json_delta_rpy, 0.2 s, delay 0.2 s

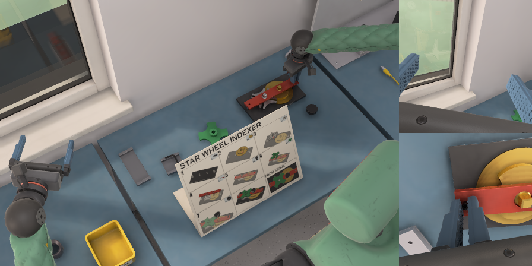R 774 -407 56, 1 -1 -100, -14 99 -1, 8. L 661 534 537, 82 -57 -7, -57 -81 -10, 110. Base. Camera -133 554 1647, 47 -27 -84, -52 -85 -1

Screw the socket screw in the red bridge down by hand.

{"right": {"position": {"x": 0.0, "y": -0.5, "z": -0.3}, "rotation": {"roll": 0.0, "pitch": -0.1, "yaw": -23.5}, "grip": 0.00}}
